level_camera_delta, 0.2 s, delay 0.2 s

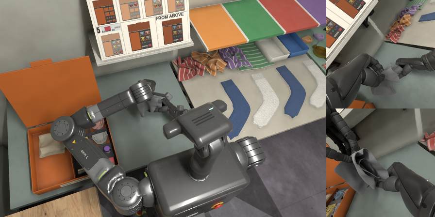R 9 1009 595, -91 41 -8, -9 0 100, 0, tips 15 41 126, 16 53 126, 6 44 65, -10 40 58, -21 41 53. L 0 892 590, 0 100 3, -17 3 -99, 1, tips 15 -41 122, 21 -57 125, 4 -56 125, -13 -53 122, -28 -54 109. Base. Camera 1901, 6 86 51, 100 -7 0

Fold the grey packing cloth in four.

R500500500500500500501t502518494i503483493m500501498r500501498l500501498 L489503501500514500499t502489496i500509497m500504498r500501500 B500500500
